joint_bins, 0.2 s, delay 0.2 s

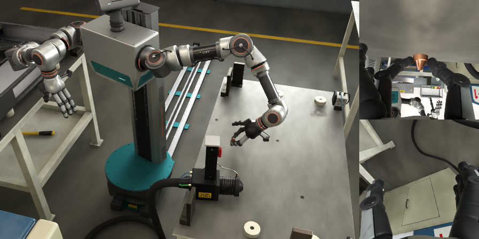R joints 94 0 -65 93 96 -115 5, 508 75 282, 0 0 -100, 0 100 0, 126, tips 0 -75 145, 23 74 147, 0 74 147, -23 74 147. L joints 59 130 -123 80 -23 80 -66, 33 659 49, 26 -63 -73, 93 38 0, 23, tips 0 23 145, 23 -89 138, 0 -17 147, -23 -90 138. Torso joints 604. Base. Camera 1212 1202 1210, -63 -45 -63, -58 81 0

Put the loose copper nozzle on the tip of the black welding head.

128 128 128 128 128 128 128 255 128 128 128 128 128 128 128 128 128 128 128 128 126 120 124 119 139 136 142 16 128 128 128 128 128 128 128 128 128 128 128 128 128 128 128 128
